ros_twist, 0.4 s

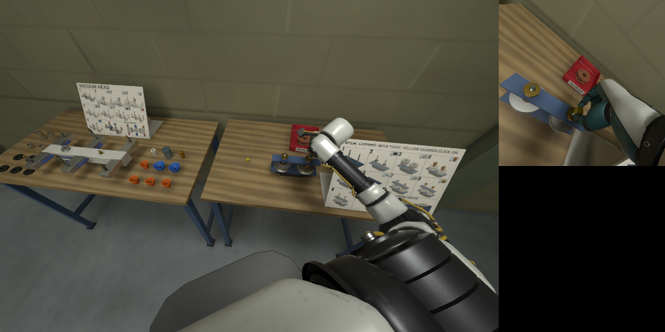R 446 -479 159, 0 0 -100, 87 -50 0, 4, tips 15 33 124, 16 60 125, 7 45 63, -10 42 56, -22 42 51. Base. Head -22 50. Camera 62 -35 692, 60 -24 -77, -37 -93 0

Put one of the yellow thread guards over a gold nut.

twist: {linear: {x: 0.001, y: -0.004, z: -0.008}, angular: {x: 0.00, y: 0.00, z: 0.00}}
gripper: {position: 0.000}
thumb: {thumb_x: 0.003, thumb_y: 0.008, thumb_z: -0.005}
index: {index_x: 0.002, index_y: -0.011, index_z: -0.005}
middle: {middle_x: 0.000, middle_y: 0.000, middle_z: 0.000}
ring: {ring_x: 0.000, ring_y: 0.000, ring_z: 0.000}
little: {little_x: 0.000, little_y: 0.000, little_z: 0.000}
cmd_vel: {linear: {x: 0.000, y: 0.000}, angular: {z: 0.000}}
head: {pan: 0.00, tilt: 0.00}
